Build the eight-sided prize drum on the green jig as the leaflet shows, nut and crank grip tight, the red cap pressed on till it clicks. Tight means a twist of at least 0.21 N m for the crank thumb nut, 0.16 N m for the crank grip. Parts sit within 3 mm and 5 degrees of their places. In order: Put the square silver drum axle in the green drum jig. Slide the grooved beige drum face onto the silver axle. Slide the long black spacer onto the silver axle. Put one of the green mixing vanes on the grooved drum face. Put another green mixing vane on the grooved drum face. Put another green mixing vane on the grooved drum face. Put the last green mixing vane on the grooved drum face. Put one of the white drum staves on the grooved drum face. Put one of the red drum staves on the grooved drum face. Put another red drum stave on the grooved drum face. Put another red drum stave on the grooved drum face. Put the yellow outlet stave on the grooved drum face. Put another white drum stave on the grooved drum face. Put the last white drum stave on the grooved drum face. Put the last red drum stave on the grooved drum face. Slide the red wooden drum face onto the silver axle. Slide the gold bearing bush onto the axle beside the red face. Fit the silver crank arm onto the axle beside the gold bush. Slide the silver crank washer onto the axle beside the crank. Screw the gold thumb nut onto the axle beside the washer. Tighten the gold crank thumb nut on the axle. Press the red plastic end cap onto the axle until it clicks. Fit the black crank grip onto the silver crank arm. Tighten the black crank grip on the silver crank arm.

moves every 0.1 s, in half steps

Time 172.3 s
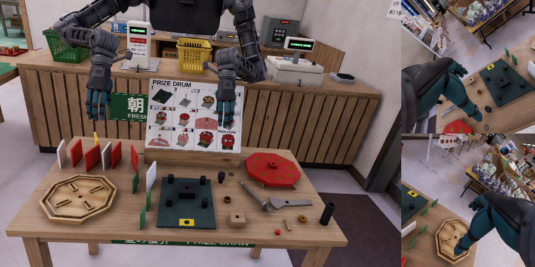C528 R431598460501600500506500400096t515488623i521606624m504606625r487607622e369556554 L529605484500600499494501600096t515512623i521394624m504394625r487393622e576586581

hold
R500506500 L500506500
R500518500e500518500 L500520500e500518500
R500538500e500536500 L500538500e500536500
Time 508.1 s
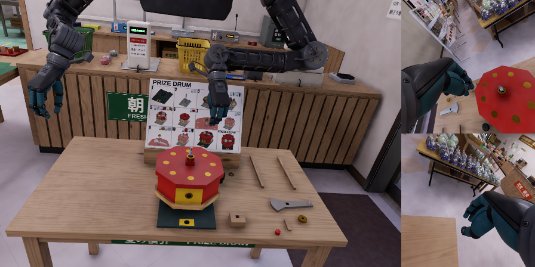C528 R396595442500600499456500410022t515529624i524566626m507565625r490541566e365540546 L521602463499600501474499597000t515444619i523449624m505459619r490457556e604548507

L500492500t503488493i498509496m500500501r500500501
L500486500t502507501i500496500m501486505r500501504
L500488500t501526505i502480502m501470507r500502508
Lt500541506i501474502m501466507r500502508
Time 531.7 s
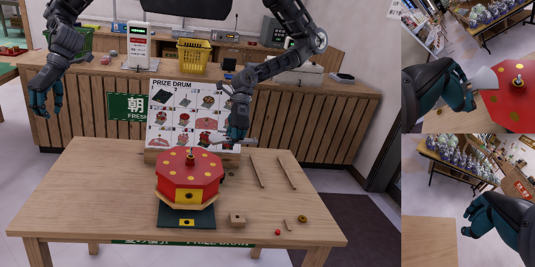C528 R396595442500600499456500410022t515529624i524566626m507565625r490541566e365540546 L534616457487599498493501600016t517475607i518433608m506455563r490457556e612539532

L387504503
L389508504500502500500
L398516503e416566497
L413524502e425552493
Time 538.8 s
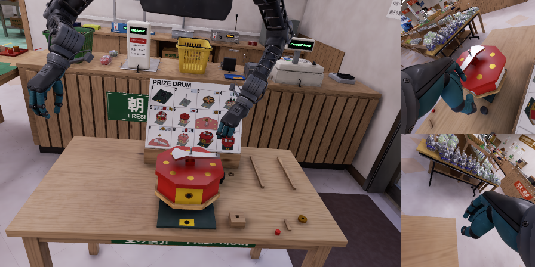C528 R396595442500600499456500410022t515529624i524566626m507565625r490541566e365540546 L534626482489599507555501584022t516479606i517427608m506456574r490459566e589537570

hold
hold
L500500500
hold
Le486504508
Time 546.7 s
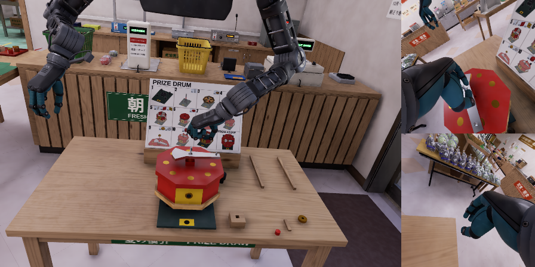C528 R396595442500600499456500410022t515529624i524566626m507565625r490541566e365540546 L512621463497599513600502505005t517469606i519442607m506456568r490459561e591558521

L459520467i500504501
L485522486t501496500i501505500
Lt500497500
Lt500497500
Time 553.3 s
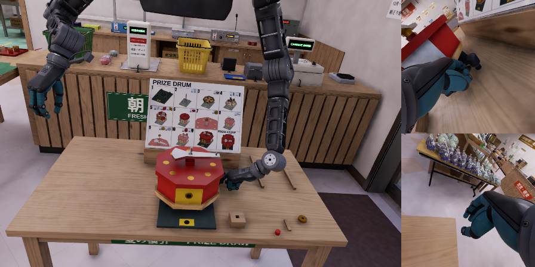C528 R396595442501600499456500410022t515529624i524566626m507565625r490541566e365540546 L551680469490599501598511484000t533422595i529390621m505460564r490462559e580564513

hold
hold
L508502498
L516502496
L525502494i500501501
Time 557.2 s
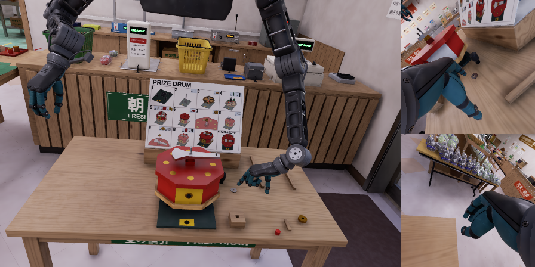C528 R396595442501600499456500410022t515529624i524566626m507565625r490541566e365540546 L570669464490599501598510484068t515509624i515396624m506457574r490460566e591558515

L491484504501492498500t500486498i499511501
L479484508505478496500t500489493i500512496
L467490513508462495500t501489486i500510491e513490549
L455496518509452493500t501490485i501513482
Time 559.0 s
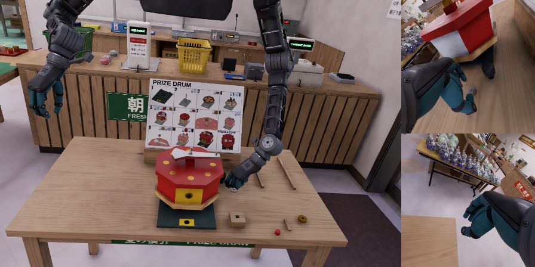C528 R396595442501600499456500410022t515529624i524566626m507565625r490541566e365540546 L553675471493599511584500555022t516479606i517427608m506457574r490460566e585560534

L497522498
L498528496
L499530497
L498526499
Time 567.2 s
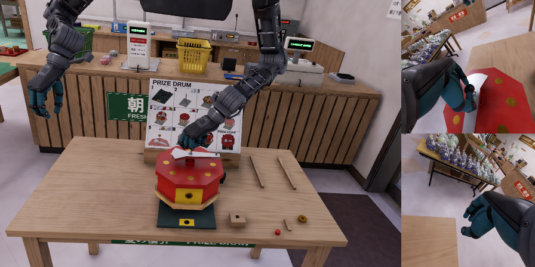C528 R396595442500600499456500410022t515529624i524566626m507565625r490541566e365540546 L504626456489599509584504554013t517476606i519440608m506456568r490459560e581562535

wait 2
L500508500
L500516500
L500522500
L500522500
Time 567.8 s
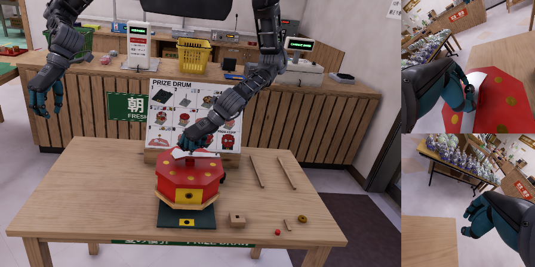C528 R396595442500600499456500410022t515529624i524566626m507565625r490541566e365540546 L504629456489599509584504555013t517476606i519440608m506456568r490459560e580562535

L500522500
L500520500
hold
L500504500
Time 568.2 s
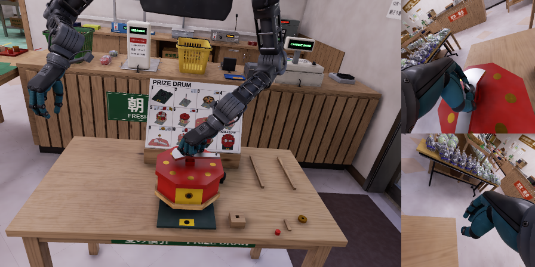C528 R396595442500600499456500410022t515529624i524566626m507565625r490541566e365540546 L504633456489599509584504554013t517476606i519440608m506456568r490459560e580563534

hold
hold
Li500501500
Lt499500500i500501500
Lt500502500i500498500
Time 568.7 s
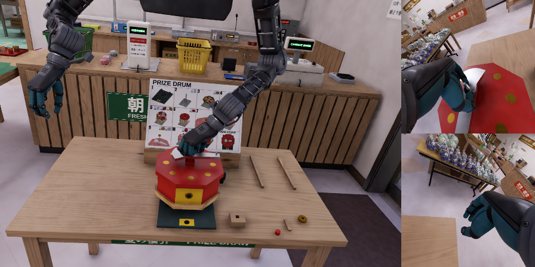C528 R396595442501600499456500410022t515529624i524566626m507565625r490541566e365540546 L504633456489599509584504554013t517476606i518440608m506456568r490459560e580563534

Lt500505501i500496499
Lt499507500i499487499m500500502r500500502
Lt500502500m500500504r500501504
Li499493500m500500505r500501505
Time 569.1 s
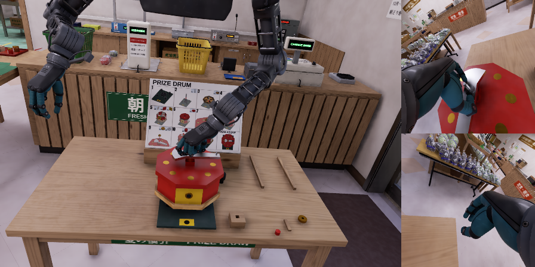C528 R396595442500600499456500410022t515529624i524566626m507565625r490541566e365540546 L504633456489599509584504554023t516481607i518429607m506457570r490459562e580563534

Li499498500m500500504
L500494500r500500502
L500482500r500500501
L500464500t500499500m500500501r500500501
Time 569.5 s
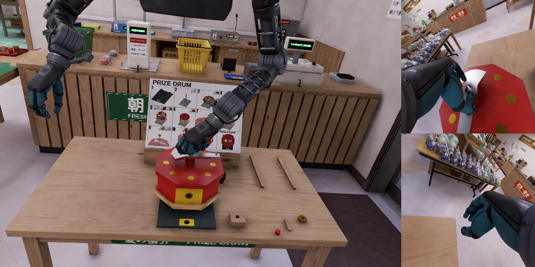C528 R396595442501600499456500410022t515529624i524566626m507565625r490541566e365540546 L504631456489599509584504554023t517480607i517427607m506457574r490460565e580562535

L500446500e506494510
L500442500e506494510
L500454500e505496508
L500472500
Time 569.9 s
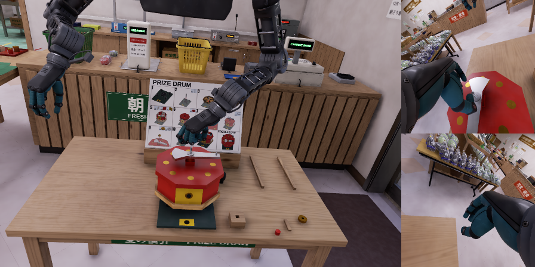C528 R396596442501600499456500410022t515529624i524566626m507565625r490541566e365540546 L504621456489599509584504555022t517479607i517427607m506457574r490460566e581561536

L500488500
hold
hold
Lt500500501i500499503m500500501
Lt501504508i500492510m499499511
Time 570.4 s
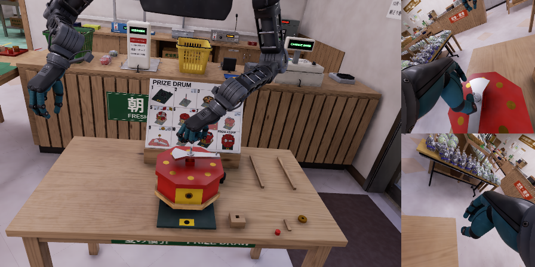C528 R396595442501600499456500410022t515529624i524566626m507565625r490541566e365540546 L504620456489599509584504555023t517479607i517426610m506457575r490460566e581561536

Lt502516516i501480517m498487534
Lt500526515i503472513m499456547
Lt498526508i506478505m501442537
Li506490499m502452515
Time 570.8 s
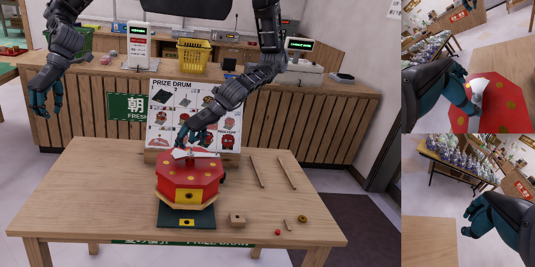C528 R396595442500600499456500410022t515529624i524566626m507565625r490541566e365540546 L504620456489599509584504554090t517507624i521397625m505409626r490460566e581561536

Lt498507499i504496499m502475501
Lt499503499
Li501499500m500497500
hold
L500494500t500484501i500515501m500512500
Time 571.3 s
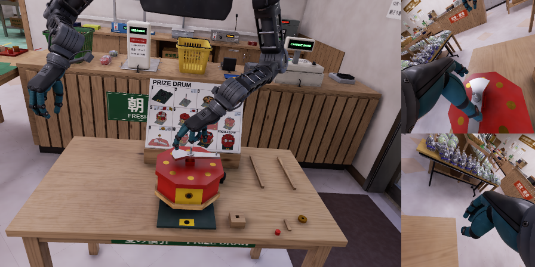C528 R396595442500600499456500410022t515529624i524566626m507565625r490541566e365540546 L504620456489599509584504554096t515512623i524394624m506393625r490460566e581561536

L500486500
L500474500t500486501i500513500m500511500
L500460500t500488500i500511500m500512500
L500456500t499487500i500513500m500512500
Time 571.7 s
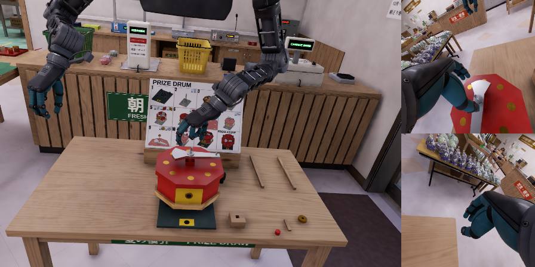C528 R396595442501600499456500410022t515529624i524566626m507565625r490541566e365540546 L504615456489599509584504555069t515494625i524412625m506409625r490460566e582561536

L500464500t500494500i500511500m500512500
L500480500t500496500i500505500m500505500
L500492500t500498500i500502500m500505500
Li500501500m500501500
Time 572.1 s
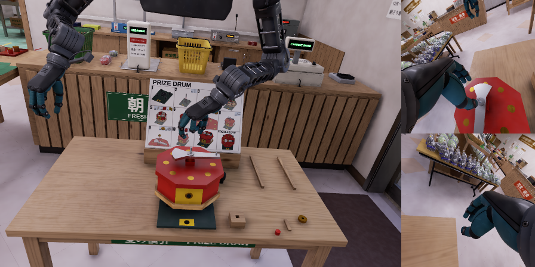C528 R396595442501600499456500410022t515529624i524566626m507565625r490541566e365540546 L504610456489599509584504555050t515486625i524422625m506419625r490460566e583561536

Lt500494499i500504499m500504499r500500497
Lt500499500i500501500m500501500r500501500
Lr500500501
L506504494m500501500
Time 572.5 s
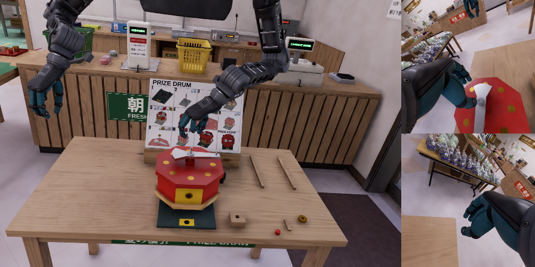C528 R396595442500600499456500410022t515529624i524566626m507565625r490541566e365540546 L504610456489599509584504555046t515483624i524424625m506422625r490460566e583561536

L516512481498496499500i500499500m500501500e496502500
L533524464498492496500e492504498
L549538448498486496500e492506493
L571550430496482495500e494506487
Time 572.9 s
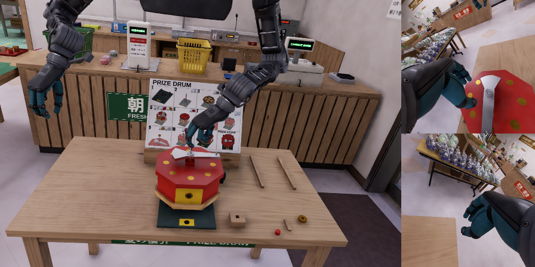C528 R396595442500600499456500410022t515529624i524566626m507565625r490541566e365540546 L510614450490599507581503559046t515484625i524423625m506423625r490460566e582561535

L594560419494476494500e492508486
L616566413495472492500e490508485
L637570413495468492500e488508481
L654572416495464492500e486508480
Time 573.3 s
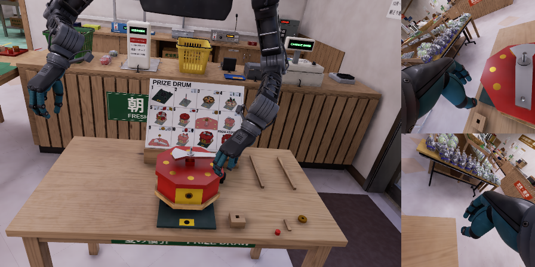C528 R396595442500600499456500410022t515529624i524566626m507565625r490541566e365540546 L536629431494600502566502575046t515484625i524423625m506423625r490460566e580563531

L669576430493460491500e486508480
L678576447495456492500e486508480
L679576468494454494500e486508480
L673574486496454495500e486508480
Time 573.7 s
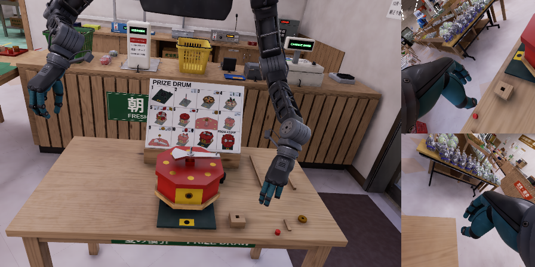C528 R396595442501600499456500410022t515529624i524566626m507565625r490541566e365540546 L572644421497600497541503591046t515484625i524423625m506423625r490460566e578564527

L663572507499456495500e485508482
L645570525500458496500e487506483
L623568540500460496500e488504486
L600562547502464497500e487504487
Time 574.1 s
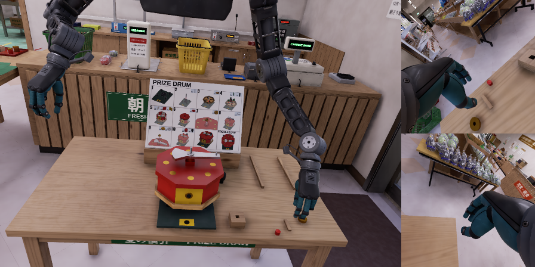C528 R396595442500600499456500410022t515529624i524566626m507565625r490541566e365540546 L600658426499600497513503599046t515484625i524423625m506423625r490460566e576565523

L579554547504468498500e488504488
L559546542503474499500e490504489
L539536537503480499500e492502493
L524524526501488498500e495502497
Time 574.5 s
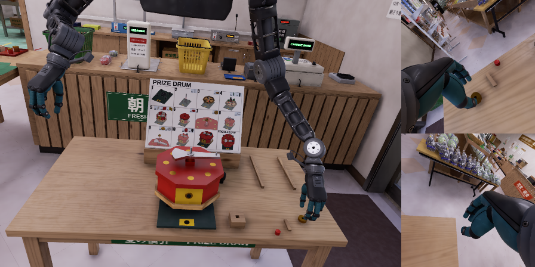C528 R396595442500600499456500410022t515529624i524566626m507565625r490541566e365540546 L611666434500600499496501600046t515484625i524423625m506423625r490460566e574566521

L512512512501494498500
hold
L500500500
hold
hold
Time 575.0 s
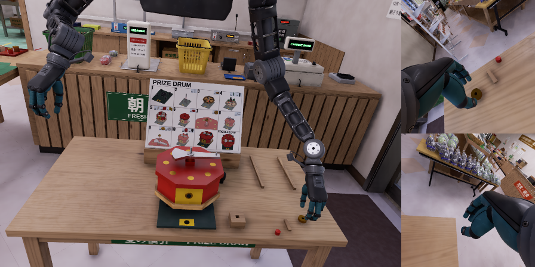C528 R396595442501600499456500410022t515529624i524566626m507565625r490541566e365540546 L612667435500600499495501600046t515484625i524423625m506423625r490460566e574566520

L500510500
L499522502
L500532500
L502536501
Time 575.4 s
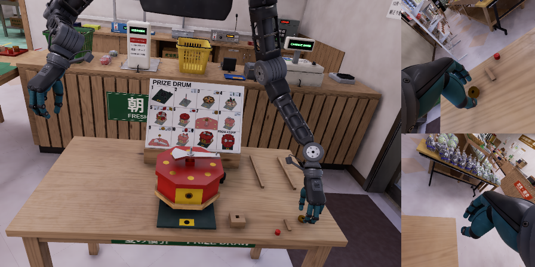C528 R396595442500600499456500410022t515529624i524566626m507565625r490541566e365540546 L612672435500600499495501600046t515484625i524423625m506423625r490460566e574566517

L501534498
L500528500
L500516500
hold
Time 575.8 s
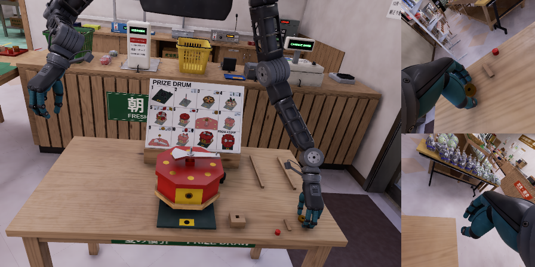C528 R396595442500600499456500410022t515529624i524566626m507565625r490541566e365540546 L612677435500600499495501600046t515484625i524423625m506423625r490460566e575565510

hold
Lt500495500i500505500m500505500
hold
Lt500495500i500505500m500505500
Lt499495500i500504500m500505500
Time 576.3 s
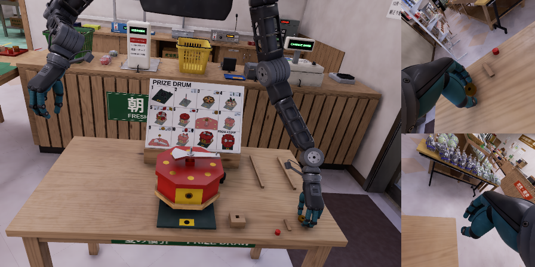C528 R396596442501600499456500410022t515529624i524566626m507565625r490541566e365540546 L613677435500600500495500600039t516482625i524428625m506428625r490460566e575565510

Lt499495500i500504500m500505500
Lt499494500i500504500m500505500
Lt500493499i500504500m500505500
Lt500493499i500504500m500505500
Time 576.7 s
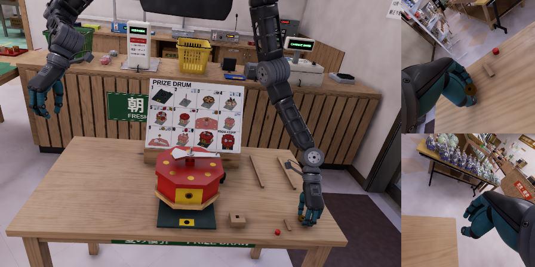C528 R396596442501600499456500410022t515529624i524566626m507565625r490541566e365540546 L613677435500600500495500600031t515479625i524432625m506434625r490460566e575565510

Lt500493499i500505500m500505500
Lt500499500i500505500m500501500
L497496501t500496499i500501499m500502499
L497488501t501489498i499503499m500504498r500500498
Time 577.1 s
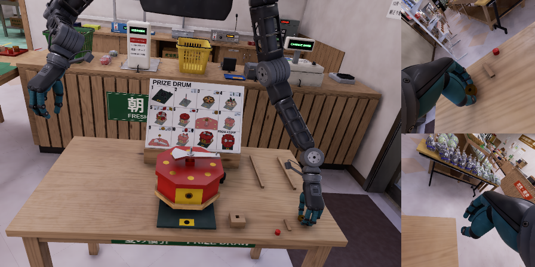C528 R396595442501600499456500410022t515529624i524566626m507565625r490541566e365540546 L613676435500600499495501600027t515477625i524435626m506436625r490460566e575565510

L499478502t501482496i499506498m500507497r500500497
L501474498t501482495i499508498m499508497r500500497
L500480500t501482495i499510497m499509496r500500497
Lr500500497
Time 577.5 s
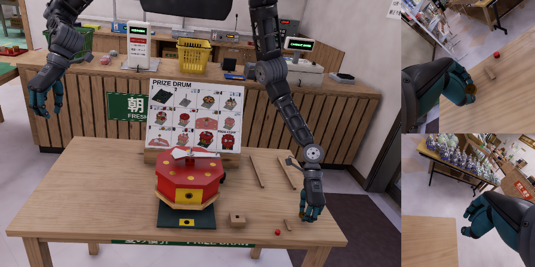C528 R396595442501600499456500410022t515529624i524566626m507565625r490541566e365540546 L612672435500600500495500600023t515474624i524434625m506437625r490460563e575566516

L500496500t502484496m500509497r500500497
Lr500500497
hold
L501496498m500508497r500499497
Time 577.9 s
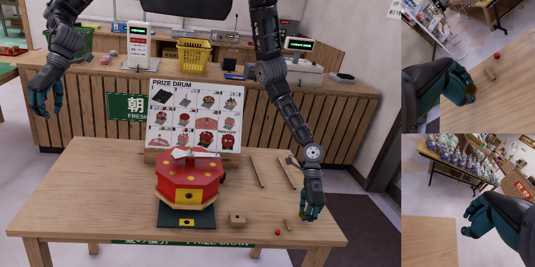C528 R396595442500600499456500410022t515529624i524566626m507565625r490541566e365540546 L612672435500600499495501600023t515474624i524435625m506438625r490460559e574566517

L501484498
L500466500
L498438503500502500500t502483495r500499499
L495414501500506500500
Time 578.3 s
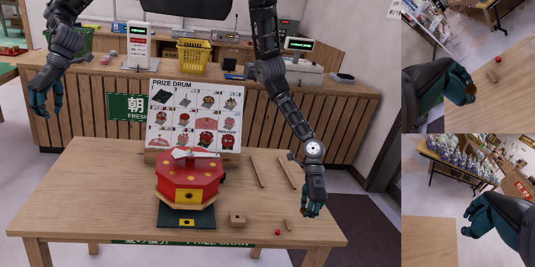C528 R396595442501600499456500410022t515529624i524566626m507565625r490541566e365540546 L612667435500600500495500600023t515474624i524435625m506438625r490459557e574566523

L489396503500516500500
L480390502499524502500
L465390508499528502500
L451396508499530502500
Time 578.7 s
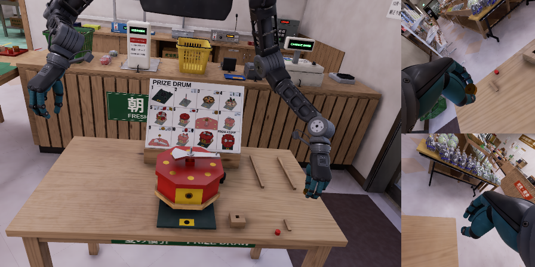C528 R396595442501600499456500410022t515529624i524566626m507565625r490541566e365540546 L608643436501600499509501600023t515474624i524435625m506438625r490458556e577563537

L432410513501530503500e504484549
L419420515500530504500
L405434519500530504500
L400446520501530503500
